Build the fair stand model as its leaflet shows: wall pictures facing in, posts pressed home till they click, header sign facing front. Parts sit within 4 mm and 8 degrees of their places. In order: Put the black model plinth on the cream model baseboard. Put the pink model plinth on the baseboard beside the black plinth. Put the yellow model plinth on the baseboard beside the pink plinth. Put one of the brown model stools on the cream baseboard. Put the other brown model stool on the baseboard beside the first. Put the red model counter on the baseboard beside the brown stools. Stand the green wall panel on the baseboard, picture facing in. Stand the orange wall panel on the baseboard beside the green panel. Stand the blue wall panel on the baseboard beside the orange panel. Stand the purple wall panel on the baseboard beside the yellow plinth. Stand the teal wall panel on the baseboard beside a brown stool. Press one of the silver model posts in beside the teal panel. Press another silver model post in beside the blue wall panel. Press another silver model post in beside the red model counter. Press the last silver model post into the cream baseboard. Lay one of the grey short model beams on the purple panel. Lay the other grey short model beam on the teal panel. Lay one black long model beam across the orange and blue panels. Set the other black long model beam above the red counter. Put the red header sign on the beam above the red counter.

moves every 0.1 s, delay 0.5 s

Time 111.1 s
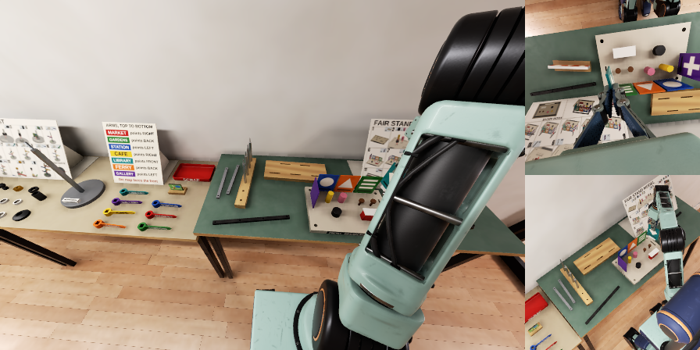C547 R618608355500600499400500498004e555517298

hold
hold
R501501501
R502503501
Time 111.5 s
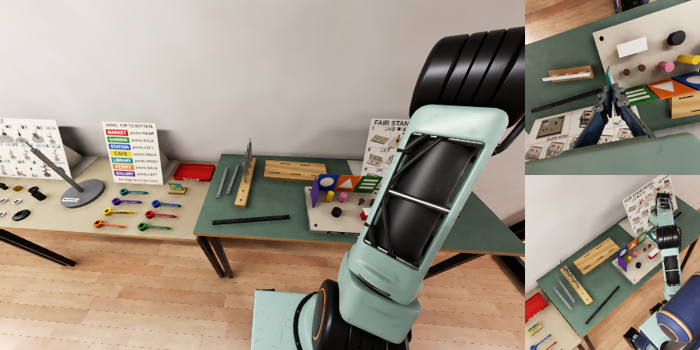C547 R622622354500600500400500509004e558520303

R501504501
R500505500
R500505500
R501506500
hold
